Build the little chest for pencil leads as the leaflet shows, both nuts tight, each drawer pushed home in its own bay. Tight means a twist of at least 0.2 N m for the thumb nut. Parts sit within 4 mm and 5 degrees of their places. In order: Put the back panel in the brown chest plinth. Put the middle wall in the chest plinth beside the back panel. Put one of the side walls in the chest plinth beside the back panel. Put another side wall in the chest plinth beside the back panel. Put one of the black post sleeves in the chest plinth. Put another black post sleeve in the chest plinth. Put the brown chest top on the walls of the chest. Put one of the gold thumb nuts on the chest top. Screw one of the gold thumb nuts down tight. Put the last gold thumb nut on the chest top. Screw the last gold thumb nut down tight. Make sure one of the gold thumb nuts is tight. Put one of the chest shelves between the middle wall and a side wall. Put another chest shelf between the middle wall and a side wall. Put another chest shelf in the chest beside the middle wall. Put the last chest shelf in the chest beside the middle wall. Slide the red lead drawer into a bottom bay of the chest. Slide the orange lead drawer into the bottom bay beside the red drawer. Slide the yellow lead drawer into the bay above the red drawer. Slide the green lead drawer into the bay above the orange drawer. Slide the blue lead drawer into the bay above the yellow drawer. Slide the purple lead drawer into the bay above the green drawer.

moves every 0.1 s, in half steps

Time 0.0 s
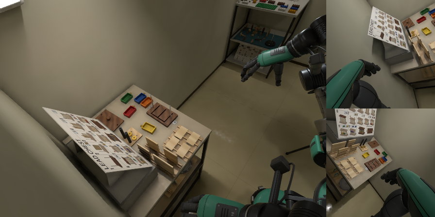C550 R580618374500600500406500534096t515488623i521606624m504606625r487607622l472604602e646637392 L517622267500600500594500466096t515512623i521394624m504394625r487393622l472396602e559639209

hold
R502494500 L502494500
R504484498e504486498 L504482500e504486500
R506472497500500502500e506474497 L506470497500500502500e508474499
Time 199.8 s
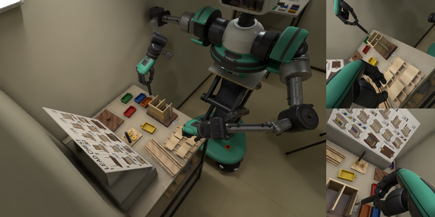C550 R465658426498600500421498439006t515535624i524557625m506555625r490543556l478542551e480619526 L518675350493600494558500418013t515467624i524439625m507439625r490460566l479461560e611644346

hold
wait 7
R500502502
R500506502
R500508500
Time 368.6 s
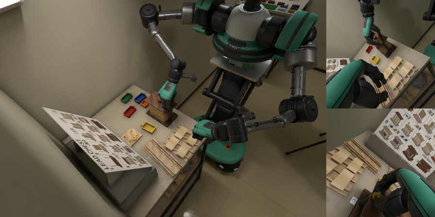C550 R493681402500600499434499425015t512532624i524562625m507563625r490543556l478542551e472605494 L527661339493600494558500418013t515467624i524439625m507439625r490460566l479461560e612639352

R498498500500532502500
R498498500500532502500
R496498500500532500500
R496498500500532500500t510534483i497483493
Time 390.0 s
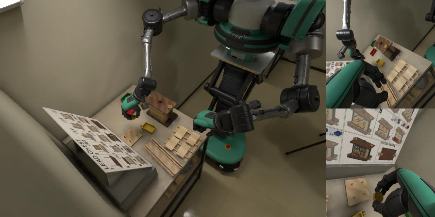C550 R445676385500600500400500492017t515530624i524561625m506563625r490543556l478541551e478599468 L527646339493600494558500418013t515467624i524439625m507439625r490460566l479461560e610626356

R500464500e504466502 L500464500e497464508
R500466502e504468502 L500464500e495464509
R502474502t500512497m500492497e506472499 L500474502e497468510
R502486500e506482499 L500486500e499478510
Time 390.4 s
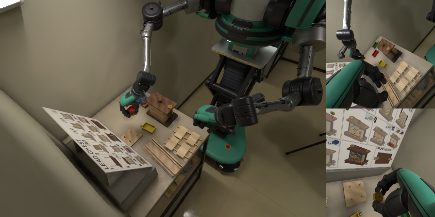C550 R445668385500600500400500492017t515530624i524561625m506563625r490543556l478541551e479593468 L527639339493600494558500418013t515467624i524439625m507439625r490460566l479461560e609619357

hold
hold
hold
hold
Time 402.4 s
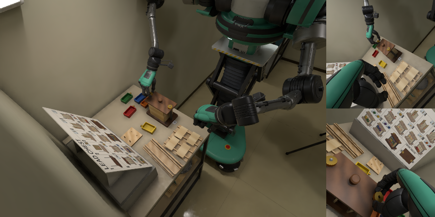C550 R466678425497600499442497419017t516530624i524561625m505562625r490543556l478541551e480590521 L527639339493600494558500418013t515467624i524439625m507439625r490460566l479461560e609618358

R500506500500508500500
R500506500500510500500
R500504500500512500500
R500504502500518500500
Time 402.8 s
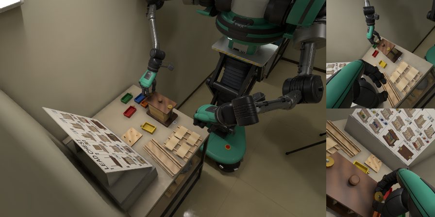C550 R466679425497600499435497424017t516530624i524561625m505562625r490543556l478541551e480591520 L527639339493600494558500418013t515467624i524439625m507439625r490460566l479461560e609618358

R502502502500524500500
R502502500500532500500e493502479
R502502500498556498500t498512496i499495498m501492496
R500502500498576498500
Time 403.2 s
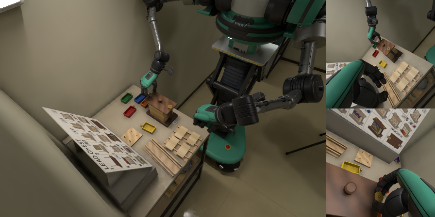C550 R466680425497600498413497450017t516530624i524561625m506563625r490543556l478541551e478592515 L527638339493600494558500418013t515467624i524439625m507439625r490460566l479461560e609617358

R500502500500574498500
R500500500500564498500
R500500502500560498500e492510449
R502500502500558498500t501512497i499496499
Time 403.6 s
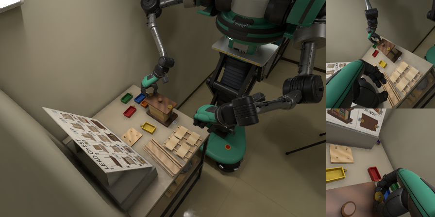C550 R466680425498600498400498497017t514530624i524561625m507563625r490543556l478541551e476595504 L527639339493600494558500418013t515467624i524439625m507439625r490460566l479461560e609618358

R502500502500558498500
R500500500500558498500
R502500500502558498500
R502500500502558500500
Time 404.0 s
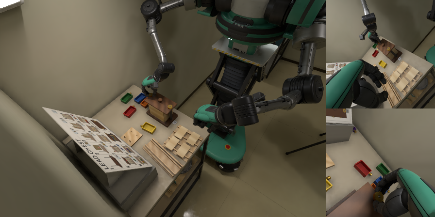C550 R465680425499600499408499540017t515530624i524561625m507563625r490543556l478541551e476599494 L527639339493600494558500418013t515467624i524439625m507439625r490460566l479461560e609618358

R502500500500558500500
R502500500500558500500
R502500500500558500500
R502500500500558498500t502512497i499495499m499491497
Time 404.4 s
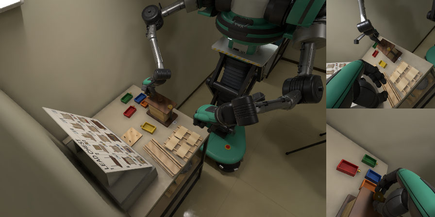C550 R465680425498600499435499576017t515530624i524561625m507563625r490543556l478541551e478603486 L527639339493600494558500418013t515467624i524439625m507439625r490460566l479461560e609618358

R502500500500558498500
R502500500500558500500
R502500500498558500500e505494471
R502500500498558498500e500480470
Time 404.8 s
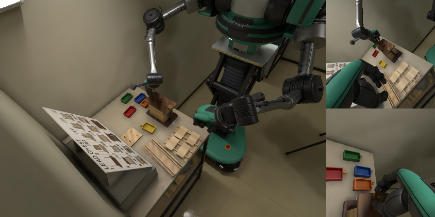C550 R465680425498600499474500596017t516530624i524562625m507563625r490543556l478541551e479604480 L527638339493600494558500418013t515467624i524439625m507439625r490460566l479461560e609618358

R502500500500558498500
R502500500500558500500e501492478
R502500500498556500500
R502500498498552500500
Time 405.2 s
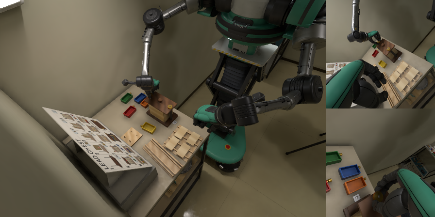C550 R466680425498600500517501599017t517530624i524562625m506563625r490543556l478541551e480602475 L527639339493600494558500418013t515467624i524439625m507439625r490460566l479461560e609618358

R502500498500542498500
R502500498500528498500t498512496i498494498
R502500500498514500500
R502500500498504500500
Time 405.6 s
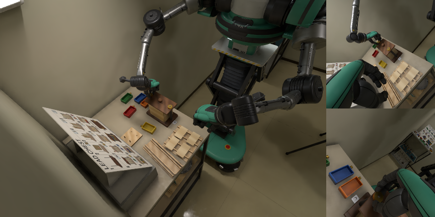C550 R465680425499600500535500594017t516529624i524561625m506562625r490543556l478541551e480604474 L527639339493600494558500418013t515467624i524439625m507439625r490460566l479461560e609618358

hold
hold
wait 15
R502500498500510500500
R502500498500526500500
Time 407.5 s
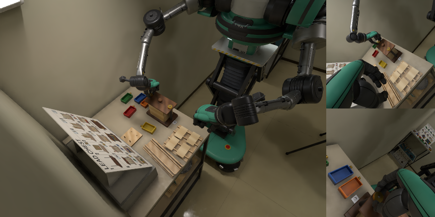C550 R465680425499600500538500592017t516529624i524561625m506562625r490543556l478541551e480604474 L527639339493600494558500418013t515467624i524439625m507439625r490460566l479461560e609618358

R502500498498540500500
R502500498498550500500
R502500498498556500500
R504500498498558500500
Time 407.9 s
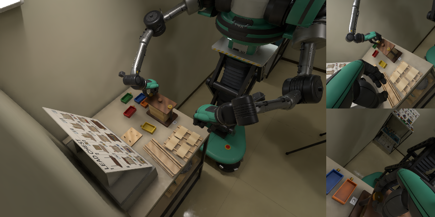C550 R465680425499600500569500573017t516529624i524561625m506562625r490543556l478541551e480605476 L527639339493600494558500418013t515467624i524439625m507439625r490460566l479461560e609618358

R502500498498558500500t498513496m499493497
R502500498498558500500
R502500498498558500500
R502500498498558500500
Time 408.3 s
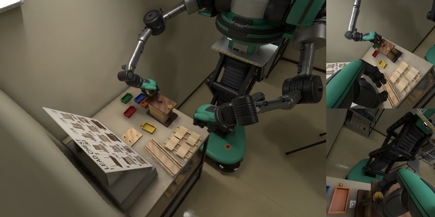C550 R465680425499600501593501536017t515529624i524561625m506562624r490543556l478541551e479607482 L527639339493600494558500418013t515467624i524439625m507439625r490460566l479461560e609618358

R502500498498558500500
R502500498496558500500
R502500498496558500500
R500500498498558500500
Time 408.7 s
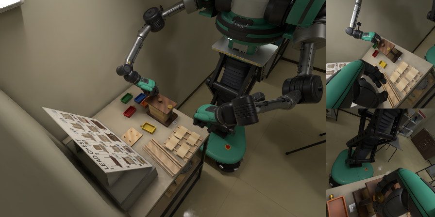C550 R466680425499600500600501493017t514529624i523560625m506562624r490543556l478541551e478607492 L527639339493600494558500418013t515467624i524439625m507439625r490460566l479461560e609618358

R500500498498558500500e498490551
R500498496498558500500
R500498498498558500500
R500498498498558500500
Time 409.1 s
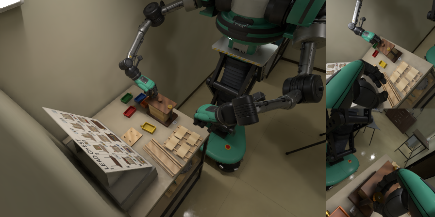C550 R466680425500600501587501451017t514529624i523560625m506562624r490543556l478541551e479605503 L527638339493600494558500418013t515467624i524439625m507439625r490460566l479461560e609618358

R500498498498556500500
R500498498498552500500
R500498498498542500500
R500498500498530500500
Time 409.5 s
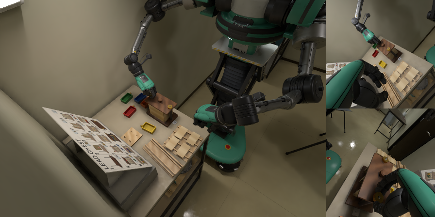C550 R466680425500600500562500422017t514529624i523560625m506562625r490543556l478541551e480603513 L527639339493600494558500418013t515467624i524439625m507439625r490460566l479461560e609618358

Rt501514496i500496499m500494498
R500498498500504500500
R500498498
hold
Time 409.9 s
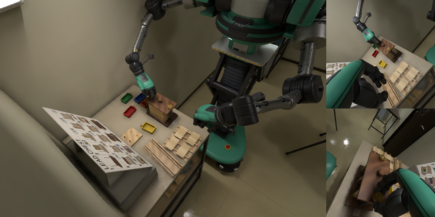C550 R466680425500600500557500418017t514529624i524560625m506563625r490543556l478541551e480602515 L527639339493600494558500418013t515467624i524439625m507439625r490460566l479461560e609618358

hold
Rt502514497
hold
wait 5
Rt503514496i498496498
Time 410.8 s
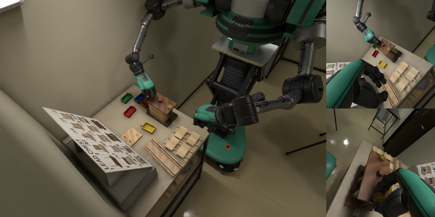C550 R466680425500600500557500418017t514529624i524560625m506563625r490543556l478541551e480602515 L527639339493600494558500418013t515467624i524439625m507439625r490460566l479461560e609618358

hold
hold
hold
hold
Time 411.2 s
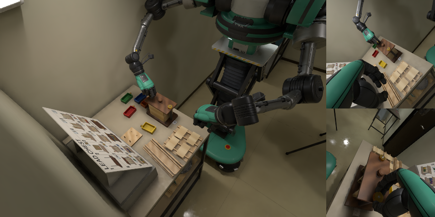C550 R466680425500600500557500418017t515529624i523561625m506562625r490543556l478541551e480602515 L527639339493600494558500418013t515467624i524439625m507439625r490460566l479461560e609618358

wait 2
Rt501512497m500494498
Rt500506498i500498499m500497499
Rt500499500i500501500m500501500
hold
R500500500t500499500i500502500m500502500
Rt500499500i500503500m500503500
Rt500497500i500504500m500504500
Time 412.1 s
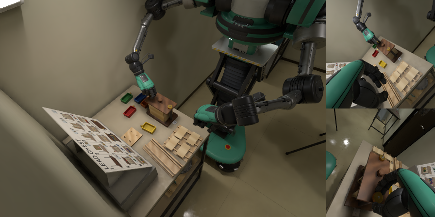C550 R466680425500600500557500418023t515526624i524564625m506565625r490543556l478541551e480602514 L527639339493600494558500418013t515467624i524439625m507439625r490460566l479461560e609618358

Rt500493500i500508501m500507500r500499502l500500503
Rt500494500r500498506l500499503
Rt500497500i500505500r500500505l501498506
Ri500502500m500502500r500499503l500499504
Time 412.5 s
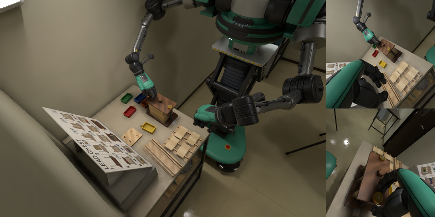C550 R466680425500600500557500418036t515520624i524571625m506571625r490541561l479540556e480602514 L527639339493600494558500418013t515467624i524439625m507439625r490460566l479461560e609618358

Rt500501500r500500502l500500503
Ri500501500r500500502l500500502
Rr500500502
Rr500500502
R500498500500488500500l500500501
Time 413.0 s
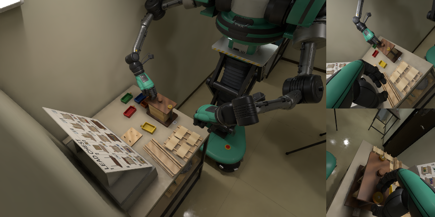C550 R466680425500600500558500419036t515521624i524572625m506572625r490541564l479540558e480602514 L527639339493600494558500418013t515467624i524439625m507439625r490460566l479461560e609618358

R500498500500472500500r500500502
R500500500500452500500
R500500498500434500500r500499501
R500498498502424500500l501499501
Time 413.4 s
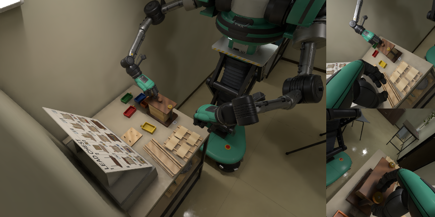C550 R465680425500600499585500448036t515521624i524572625m506572625r490540566l478540559e479605506 L527639339493600494558499418013t515467624i524439625m507439625r490460566l479461560e609618358

R500498498502422502500
R502500500502420502500
R502500500502420502500
R500500500502422502500
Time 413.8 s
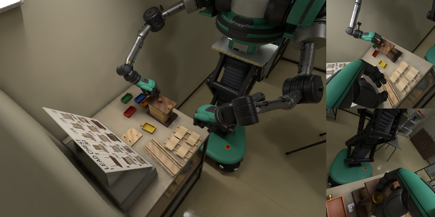C550 R466680425499600499600501505036t515521624i524572625m506572625r490540566l479539560e479607491 L527639339493600494558499418013t515467624i524439625m507439625r490460566l479461560e609618358

R500500500502422502500
R500500500502420502500
R500498500502420502500
R500498500502422502500
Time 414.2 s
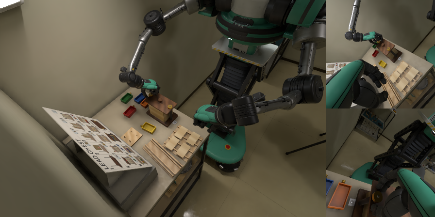C550 R466680425499600499580501560036t515521624i524572625m506572625r490540566l479539560e480606479 L527639339493600494558500418013t515467624i524439625m507439625r490460566l479461560e609618358

R500500500502422502500
R500500500502422502500
R500500500502422502500
R500498500502422502500
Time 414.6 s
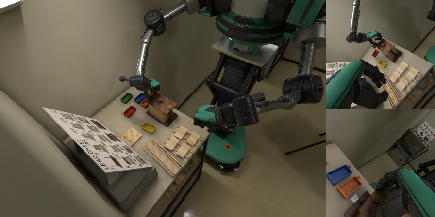C550 R466680425499600500533501595036t515521624i524572625m506572625r490540566l479539560e480604475 L527639339493600494558500418013t515467624i524439625m507439625r490460566l479461560e609618358

R500498500500422500500e492478501
R500498500500422500500
R500500500502422502500
R500500500502422502500
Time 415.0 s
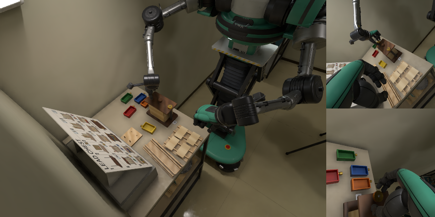C550 R466680425499600500474500596036t515521624i524572625m506572625r490540566l479539560e479600476 L527639339493600494558500418013t515467624i524439625m507439625r490460566l479461560e609618358

R502500502500422500500
R500498502500424500500
R500500500500424502500
R500500500500422502500
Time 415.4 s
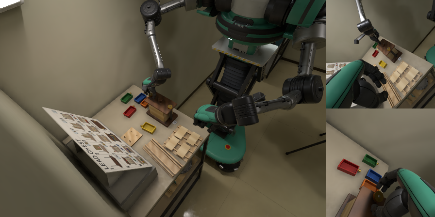C550 R466680425499600499424500565036t515521624i524572625m506572625r490540566l479539560e476596483 L527639339493600494558500418013t515467624i524439625m507439625r490460566l479461560e609618358

R500500502500422500500
R500498502500422500500
R502498500500422500500
R502500502500424500500
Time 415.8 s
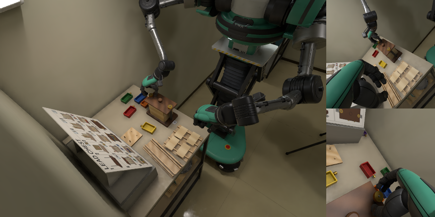C550 R466680425499600499401499511036t515521624i524572625m506572625r490540566l479539560e475592494 L527639339493600494558500418013t515467624i524439625m507439625r490460566l479461560e609618358

R500500502500424502500
R500500500500422502500
R500500500500422500500e508482564
R500500502500424498500
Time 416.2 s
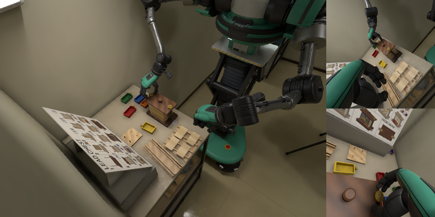C550 R466680425499600500411499454036t515521624i524572625m506572625r490540566l479539560e476588507 L527639339493600494558500418013t515467624i524439625m507439625r490460566l479461560e609618358

R500498502498428500500e515500563
R498498500498440500500e516510552
R496500500500456500500
R496498500498474500500
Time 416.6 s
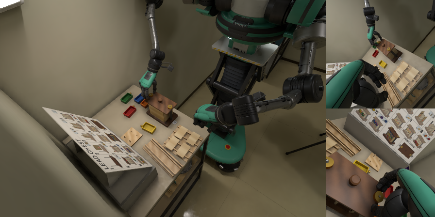C550 R466680425499600499437499422036t515521624i524572625m506572625r490540566l479539560e479588517 L527638339493600494558500418013t515467624i524439625m507439625r490460566l479461560e609617358

hold
hold
hold
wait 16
Rt500505500i500496500m501495500
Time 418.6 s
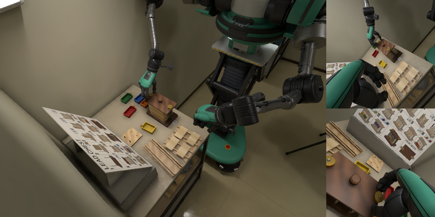C550 R466680425499600498438498421036t515521624i524572625m506572625r490540566l479539560e479588518 L527639339493600494558500418013t515467624i524439625m507439625r490460566l479461560e609618358

hold
Rt500505500i500496500m500495500
Rt500504500i500496500m500495500
Rt499504500i500496500m500495500
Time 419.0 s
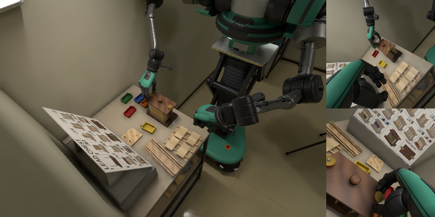C550 R466680425499600498438498421025t516527624i524567625m506566625r490540566l479539560e479588518 L527639339493600494558500418013t515467624i524439625m507439625r490460566l479461560e609618358

Rt499504500i500496500m500495500
Rt500499500i500496500m500499500
Rt500499500i500496500
Ri500495500m500500499
Rt500505499i500499500m500497499
